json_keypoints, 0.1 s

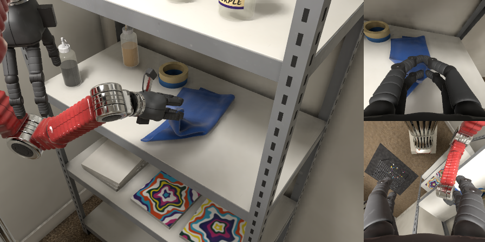R 339 14 1323, 0 0 -100, 0 100 0, 126, tips 18 -74 147, 18 74 147, -18 74 147, -18 -74 147. L 603 227 1070, 71 49 -51, 65 -74 19, 0, tips 18 2 147, 18 -6 148, -18 -7 147, -18 9 147. Camera 516 -510 1669, 10 74 -66, 99 -13 0
{"right": {"points": [339.0, 14.0, 1442.8, 338.8, -59.0, 1322.8, 338.7, 87.1, 1322.7], "thumb": [18.4, -73.8, 146.7], "index": [18.4, 73.6, 146.7], "middle": [-18.4, 73.6, 146.7], "ring": [-18.4, -73.6, 146.7]}, "left": {"points": [518.6, 168.2, 1131.8, 609.8, 219.4, 1072.2, 596.8, 234.1, 1068.3], "thumb": [18.1, 2.1, 146.8], "index": [18.4, -6.5, 148.2], "middle": [-18.4, -6.8, 146.6], "ring": [-18.4, 8.5, 147.1]}}

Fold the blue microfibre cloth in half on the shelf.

{"right": {"points": [339.0, 13.9, 1442.7, 338.8, -59.1, 1322.7, 338.7, 87.0, 1322.7]}, "left": {"points": [542.1, 161.0, 1150.2, 634.8, 211.8, 1092.7, 622.3, 227.0, 1089.3], "thumb": [18.2, -32.8, 119.9], "index": [18.4, 42.7, 104.3], "middle": [-18.4, 39.4, 107.5], "ring": [-18.4, -39.5, 106.7]}}
